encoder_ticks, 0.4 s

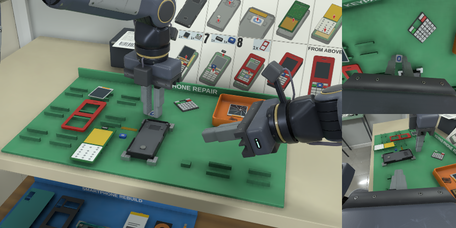R joints 3 53 30 80 25 55 80, 493 107 60, -21 86 -45, 97 24 0, 0. L joints 6 34 3 77 -23 69 15, 541 288 20, 0 0 -100, 16 -99 0, 16. Torso joints 405. Camera -16 -212 468, 66 53 -52, 64 -77 2
2078,2649,2388,2963,2334,2669,2960,0,2112,2433,2085,2927,1781,2838,2215,16,405

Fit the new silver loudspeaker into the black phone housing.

2078,2649,2388,2963,2334,2669,2960,1,2111,2429,2086,2925,1782,2844,2212,12,405
